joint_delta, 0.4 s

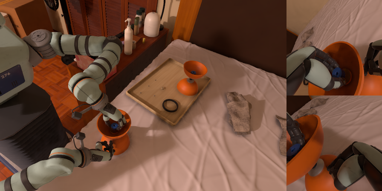R joints 81 35 -56 89 -124 47 -105, 610 101 52, -27 85 -45, 94 13 -33, 0, tips 18 37 67, 15 39 104, 5 37 62. L joints 103 58 -65 110 99 -121 133, 604 139 121, 0 1 -100, -94 -35 0, 20, tips 13 -21 105, 18 -54 105, 4 -54 105. Torso joints 81. Base. Camera 837 -127 687, -29 61 -74, 85 52 9

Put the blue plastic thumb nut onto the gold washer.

R500497498498498500501500t500500501i498508502m500500500 L497500500499496503498485t500493499i500504499m500503499 B500500500
